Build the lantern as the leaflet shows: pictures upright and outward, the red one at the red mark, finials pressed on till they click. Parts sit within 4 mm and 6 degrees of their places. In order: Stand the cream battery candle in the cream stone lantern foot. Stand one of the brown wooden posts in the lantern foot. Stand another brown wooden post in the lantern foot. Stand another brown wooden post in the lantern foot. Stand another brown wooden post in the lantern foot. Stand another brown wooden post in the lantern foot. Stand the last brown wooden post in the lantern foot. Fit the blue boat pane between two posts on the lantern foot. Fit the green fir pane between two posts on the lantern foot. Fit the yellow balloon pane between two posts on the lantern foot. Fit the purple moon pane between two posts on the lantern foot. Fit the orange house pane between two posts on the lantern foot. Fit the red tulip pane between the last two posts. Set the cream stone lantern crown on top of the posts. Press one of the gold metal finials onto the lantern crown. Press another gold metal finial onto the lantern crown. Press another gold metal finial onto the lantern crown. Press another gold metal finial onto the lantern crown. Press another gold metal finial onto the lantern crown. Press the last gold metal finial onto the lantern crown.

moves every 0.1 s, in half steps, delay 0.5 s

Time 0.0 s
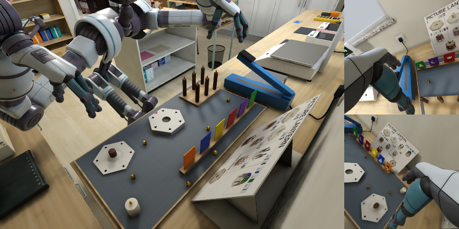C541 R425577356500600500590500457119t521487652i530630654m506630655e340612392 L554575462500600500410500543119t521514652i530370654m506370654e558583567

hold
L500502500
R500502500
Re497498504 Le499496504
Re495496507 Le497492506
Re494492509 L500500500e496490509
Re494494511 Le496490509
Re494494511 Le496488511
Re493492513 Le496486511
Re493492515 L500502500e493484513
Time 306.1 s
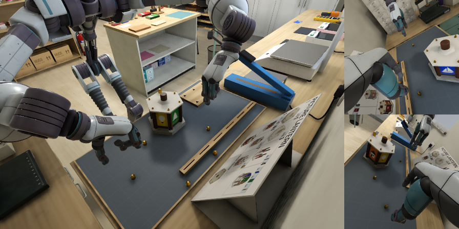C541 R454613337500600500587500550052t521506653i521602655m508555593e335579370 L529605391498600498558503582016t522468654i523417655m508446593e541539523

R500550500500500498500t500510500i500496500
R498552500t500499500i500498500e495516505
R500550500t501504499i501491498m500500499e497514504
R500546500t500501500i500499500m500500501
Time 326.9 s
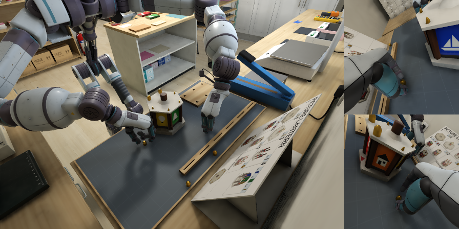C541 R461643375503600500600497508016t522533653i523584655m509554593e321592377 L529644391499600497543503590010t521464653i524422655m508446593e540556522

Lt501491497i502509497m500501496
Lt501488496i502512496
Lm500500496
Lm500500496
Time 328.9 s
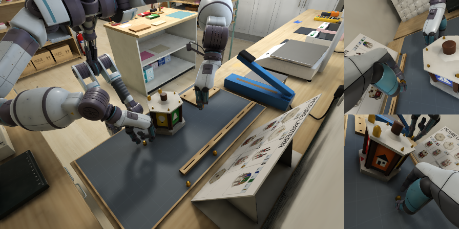C541 R461643376503600500600497508016t522533653i523584655m509554593e321592377 L520614398500600497523503597001t521458653i524427655m509445579e542527534

L437502551502492500500e499482526
L440514547502492502500e500496518
L450514537e503502517
L464512526500498500500e502502511
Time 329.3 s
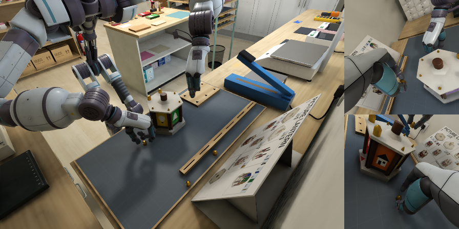C541 R461643375503600500600497508016t522533653i523584655m509554593e321592377 L510605406500600497513503599001t521458653i524427655m509445579e541516540

L479512516
L490506508
hold
hold
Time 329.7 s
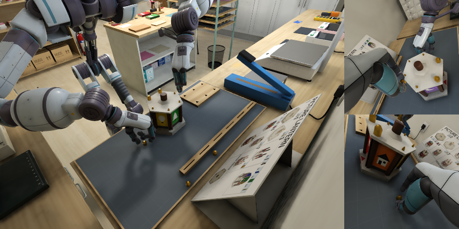C541 R461643376503600500600497508016t522533653i523584655m509554593e321592377 L498606416500600497506503600001t521458653i524427655m509445579e541514545

hold
L500502500
L500504500
L500508500502500500500
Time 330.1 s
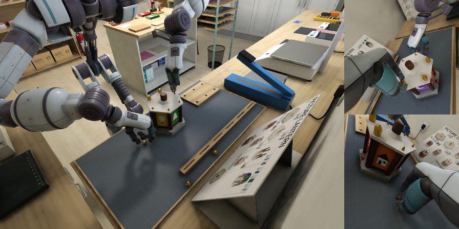C541 R461643375503600500600497508016t522533653i523584655m509554593e321592377 L495608419500600497506503600001t521458653i524427655m509445579e541515545

L498508500
L498508498
L500506498
L502506500
L500506502
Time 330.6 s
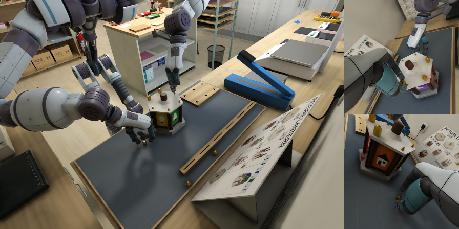C541 R461643375503600500600497508016t522533653i523584655m509554593e321592377 L494608419500600497506503600001t521458653i524427655m509445579e541515545

L500506502
L500506500
L500506498
L500506500
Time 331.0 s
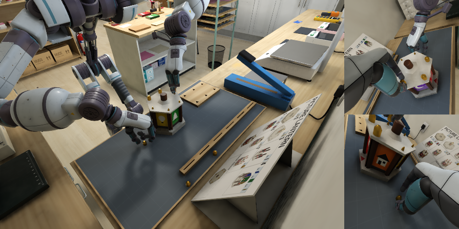C541 R461643375503600500600497508016t522533653i523584655m509554593e321592377 L494610419500600498506502600001t521458653i524427655m509445579e542516544

L500504500
L500504500
L500506500
L500506500
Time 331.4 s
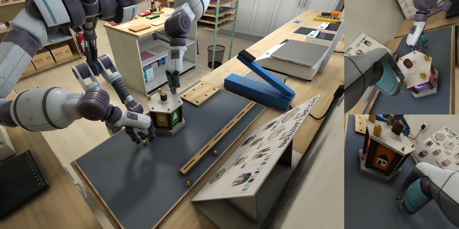C541 R461643375503600500600497508016t522533653i523584655m509554593e321592377 L494611419500600498506502600001t521458653i524427655m509445579e542517544

L500506500
hold
L500506500
L500506500
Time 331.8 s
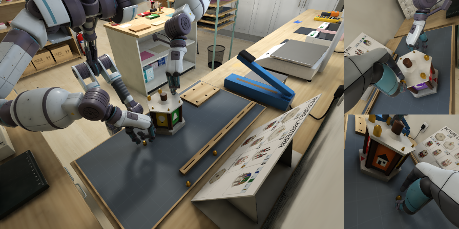C541 R461643375503600500600497508016t522533653i523584655m509554593e321592377 L494612419500600498506502600001t521458653i524427655m509445579e542518544

L502508500
L500500500
hold
hold
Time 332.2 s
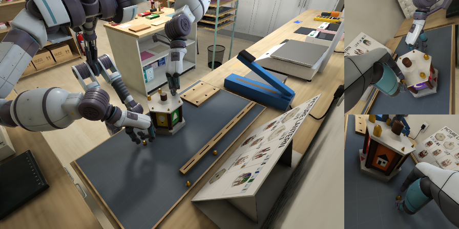C541 R461643376503600500600497508016t522533653i523584655m509554593e321592377 L494613419500600498506502600001t521458653i524427655m509445579e542518544

hold
hold
hold
hold
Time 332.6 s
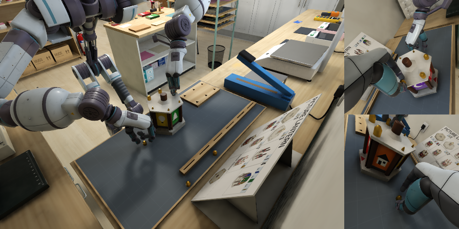C541 R461643376503600500600497508016t522533653i523584655m509554593e321592377 L494613419500600498506502600001t521458653i524428655m509445579e542518544

L500500500
L500498500
hold
hold
L500498500
hold
hold
L500498500
Lt503489497m500499500
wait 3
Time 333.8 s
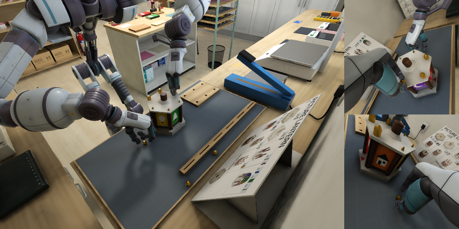C541 R461643375503600500600497508016t522533653i523584655m509554593e321592377 L494613419500600498506502600001t521458653i524428655m509445579e542518544

hold
L500500500
hold
L500502502
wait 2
L500500500
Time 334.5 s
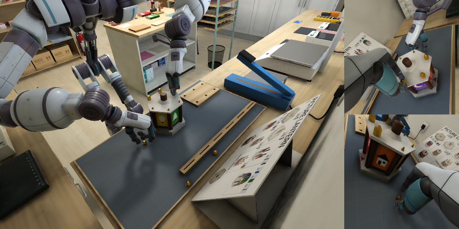C541 R461643375503600500600497508016t522533653i523584655m509554593e321592377 L494613419500600498506502600002t522458653i524428655m509444579e542518544

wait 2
Lt501493498i501507498
Lt500499500i500501500
Lt500501500i500499500
hold
Lt500501500i500499500
hold
Lt500504500i499496500
Lt500508500i498490500m500499504
Lt500506500i499492500m500501508
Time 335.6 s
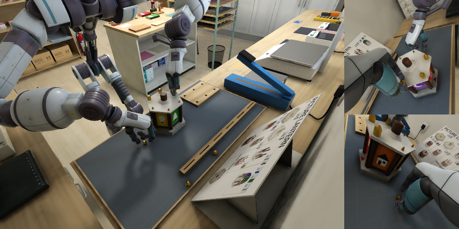C541 R461643375503600500600497508016t522533653i523584655m509554593e321592377 L494613419500600498506502600004t522460653i524426655m509444579e542518544

Lm500504507
Lm500501507
Lm500498504
Lm500498504
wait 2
